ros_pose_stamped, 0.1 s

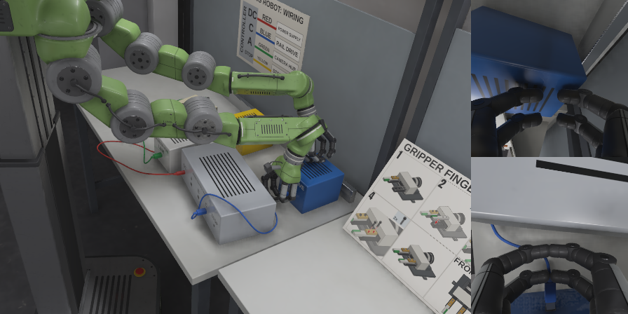R 588 -112 844, -28 -1 -96, -41 91 11, 0, tips 18 -4 131, 18 5 131, -18 8 131, -18 -8 131. L 757 -20 916, 35 -39 -85, 76 65 1, 15, tips 18 16 127, 18 -15 126, -18 -17 130, -18 17 130. Base. Camera 301 -1134 1726, 13 81 -57, 99 -11 7
right_pose: {position: {x: 0.5880, y: -0.1115, z: 0.8444}, orientation: {x: 0.214, y: -0.967, z: -0.024, w: 0.138}}
right_gripper: {position: 0.0000}
right_thumb: {thumb_x: 0.0184, thumb_y: -0.0044, thumb_z: 0.1310}
right_index: {index_x: 0.0184, index_y: 0.0050, index_z: 0.1310}
right_middle: {middle_x: -0.0184, middle_y: 0.0081, middle_z: 0.1306}
right_ring: {ring_x: -0.0184, ring_y: -0.0080, ring_z: 0.1307}
left_pose: {position: {x: 0.7568, y: -0.0201, z: 0.9161}, orientation: {x: 0.405, y: 0.872, z: -0.108, w: 0.251}}
left_gripper: {position: 0.0153}
left_thumb: {thumb_x: 0.0183, thumb_y: 0.0162, thumb_z: 0.1271}
left_index: {index_x: 0.0184, index_y: -0.0152, index_z: 0.1263}
left_middle: {middle_x: -0.0184, middle_y: -0.0167, middle_z: 0.1299}
left_ring: {ring_x: -0.0184, ring_y: 0.0171, ring_z: 0.1300}
base: {forward: 0.0000, left: 0.0000, turn_left: 0.000}

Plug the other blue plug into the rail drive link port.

right_pose: {position: {x: 0.5920, y: -0.1099, z: 0.8410}, orientation: {x: 0.214, y: -0.967, z: -0.025, w: 0.138}}
right_thumb: {thumb_x: 0.0184, thumb_y: 0.0124, thumb_z: 0.1180}
right_index: {index_x: 0.0184, index_y: -0.0201, index_z: 0.1110}
right_middle: {middle_x: -0.0184, middle_y: -0.0158, middle_z: 0.1126}
right_ring: {ring_x: -0.0184, ring_y: 0.0160, ring_z: 0.1117}
left_pose: {position: {x: 0.7524, y: -0.0187, z: 0.8957}, orientation: {x: 0.403, y: 0.874, z: -0.114, w: 0.247}}
left_gripper: {position: 0.0185}
left_thumb: {thumb_x: 0.0183, thumb_y: 0.0179, thumb_z: 0.1301}
left_index: {index_x: 0.0184, index_y: -0.0173, index_z: 0.1302}
left_middle: {middle_x: -0.0184, middle_y: -0.0169, middle_z: 0.1300}
left_ring: {ring_x: -0.0184, ring_y: 0.0167, ring_z: 0.1301}
base: {forward: 0.0000, left: -0.0001, turn_left: 0.000}
